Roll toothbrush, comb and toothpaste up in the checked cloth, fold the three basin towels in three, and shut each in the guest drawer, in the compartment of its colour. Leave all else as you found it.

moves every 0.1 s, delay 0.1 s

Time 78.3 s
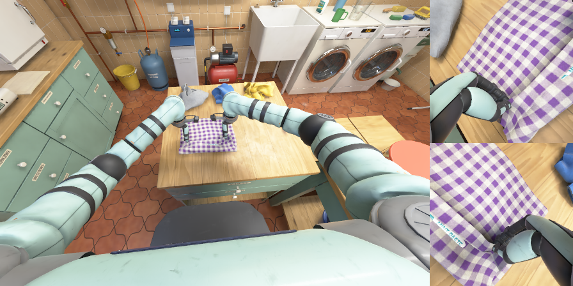C558 R516642344502582443499557582000t515541601i519546606m507544605e573579307 L465644343504581442507442419000t516460601i518452606m506459603e425596286 E494554

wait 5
R501502498 L500501497
R501505497t503525484i496475486 L500504496
R500503498t501518490i497481490m498492495 L500503498t500482490i499519491m498504497
R499500501t499502499i498492496m497497498 L499501501t498497499i499508497m498498500
R499498502t498485503i498506499m497508500 L499499502t497515503i500495499m498488502
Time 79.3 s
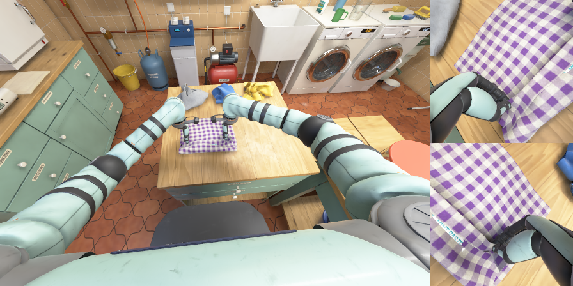C558 R516644344502582443499557582000t515541601i519546606m506544605e573580306 L465646342504581442507442419000t516460601i517452606m506459603e425596286 E494554

R500498501t498488503i499501499m498504500 L500498502t497511504i501500500m500491503
R500498501t499481504i499505499m499510501 L500498502t497519503i501495499m499485502
R500498502t499491502i500502500m500504501 L499498503t498508501i501498500m499495501
R500496506501500500500t500491500i500507500m500508500 L499495505t500508500i500493500m499493500
R499494509502500500500t500499500i500502500m500502500 L499492508502500500500t500501500i500498500m500499500
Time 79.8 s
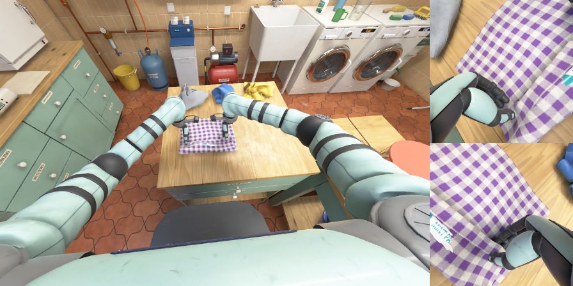C558 R516644345502582443499557582014t513525605i518552605m503552605e572580307 L464646344504581442507442419016t512475605i518448605m504446605e426595287 E494554

R499493509503500501500t500495500i500507501m500506500 L498492509t500505500i500493500m500495500
R499493508504500501500t500499500i500502500m500502500 L498492509503500501500t500501500i500498500m500499500
R500488503508500500500t500493500i500507500m500507500 L500487503508500501500t500507500i500493500m500493500
R501483497512500501500t500499500i500501500m500501500 L501481496513500501500t500502500i500499500m500499500
R501479493514500502500t500494500i500506500m500505500 L500479493515500502500t500507500i500494500m500493500
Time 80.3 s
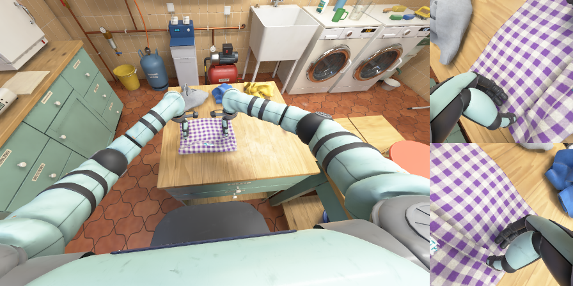C558 R516641350501586450498550586024t512521605i518558605m503558605e572578307 L464641348503585447507447415025t512479605i518442605m503442605e425593288 E494554

R501479491515500501500t500499500i500501500m500501500 L499480491514500502500t500501500i500499500m500499500
R502484488514500501500t500493500i500507500m500507500 L500485488514500501500t500506500i500493500m500494500
R502489484513500501500t500499500i500501500m500501500 L501490484514500501500t500501500i500499500m500499500
R501491483513500501500t500494500i500506500m500506500 L502493482513500501500t500507500i500493500m500494500
R502492482514499501500t501499500i500501500m500501500 L502494482513500501500t500501500i500499500m500499500
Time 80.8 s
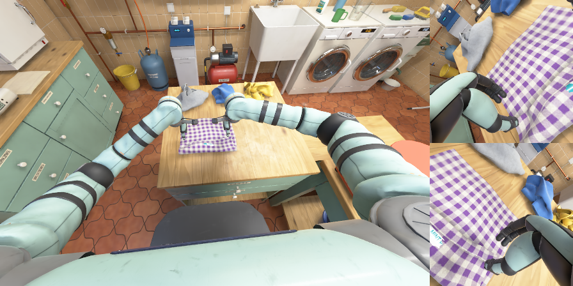C558 R517633345499597476498524597037t512515605i518564605m503564605e585576304 L464633344501596474508474404037t512485605i518435605m503435605e415598280 E494554

R502492481514499502500t501493500i500506500m500506500 L501493481514500502500t500507500i500494500m500494500
R502492481513500502500t500499500i500501500m500501500e512504492 L501492481514500502500t500502500i500499500m500499500
R502493482513500501500t500494500i500506500m500506500e509505493 L501492482513500501500t500507500i500494500m500493500
R502495483513500501500t500490500i500510500m500510500e507508492 L501493484512500501500t501510500i500490500m500490500
R501497489508500501500t500489500i500510500e504506494 L500496490507500501500
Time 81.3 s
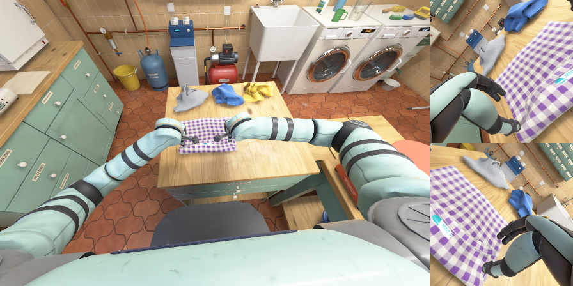C558 R517630336497600503497497600045t513511605i518568606m503569605e592579300 L464629335499600500509500400047t512491605i518431605m503431605e409604270 E494554

L500498496
R500499500
L500499500500500500500
hold
hold
